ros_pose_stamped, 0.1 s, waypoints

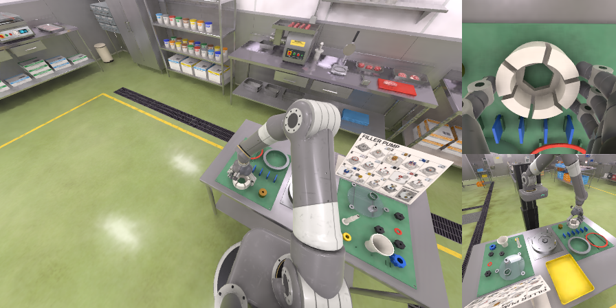R 461 318 44, 0 0 -100, 14 99 0, 115, tips 0 -72 176, 30 59 178, 0 67 178, -30 57 178. Base. Camera 8 188 910, 55 25 -80, 41 -91 0
pose: {position: {x: 0.4606, y: 0.3183, z: 0.0442}, orientation: {x: 0.071, y: 0.997, z: -0.002, w: 0.000}}
gripper: {position: 0.1154}
thumb: {thumb_x: 0.0000, thumb_y: -0.0718, thumb_z: 0.1759}
index: {index_x: 0.0303, index_y: 0.0594, index_z: 0.1779}
middle: {middle_x: 0.0000, middle_y: 0.0668, middle_z: 0.1780}
ring: {ring_x: -0.0303, ring_y: 0.0573, ring_z: 0.1780}
base: {forward: 0.0000, left: 0.0000, turn_left: 0.000}

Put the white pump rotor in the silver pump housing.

pose: {position: {x: 0.4607, y: 0.3182, z: 0.0490}, orientation: {x: 0.068, y: 0.998, z: 0.000, w: -0.005}}
gripper: {position: 0.0954}
thumb: {thumb_x: 0.0000, thumb_y: -0.0470, thumb_z: 0.1758}
index: {index_x: 0.0303, index_y: 0.0487, index_z: 0.1779}
middle: {middle_x: 0.0000, middle_y: 0.0555, middle_z: 0.1789}
ring: {ring_x: -0.0303, ring_y: 0.0481, ring_z: 0.1779}
